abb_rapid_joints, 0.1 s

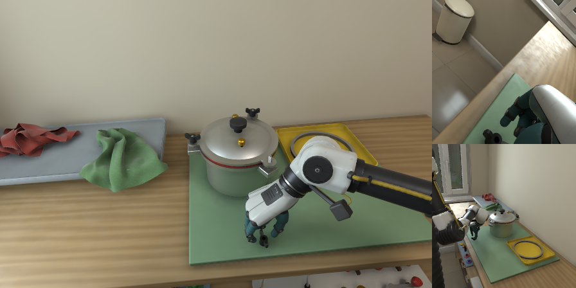R joints -13 24 106 49 -65 -47, 340 -262 805, 0 0 -100, 67 74 0, 21, tips 15 22 124, 15 71 125, 6 43 74, -10 40 66, -22 39 60. Torso joints 455. Base. Camera 233 46 1321, 46 -63 -62, -83 -56 -5
MoveAbsJ [-13.0,23.8,106.2,49.4,-64.9,-47.2], vmax, fine, tool0;
g_MoveTo 20.6;
Set_thumb [15.0,21.8,124.5];
Set_index [15.3,71.5,125.2];
Set_middle [6.4,43.5,74.2];
Set_ring [-10.2,40.0,65.8];
Set_little [-21.6,39.5,59.6];
Set_torso [454.9];
Set_base [0.0,0.0,0.0];

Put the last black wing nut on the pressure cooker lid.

MoveAbsJ [-12.3,22.8,103.5,49.2,-63.9,-49.4], vmax, fine, tool0;
g_MoveTo 20.5;
Set_thumb [15.1,22.0,124.5];
Set_index [15.2,70.8,125.7];
Set_middle [6.3,43.5,73.6];
Set_little [-21.1,39.1,59.2];
Set_base [0.0,0.1,0.0];
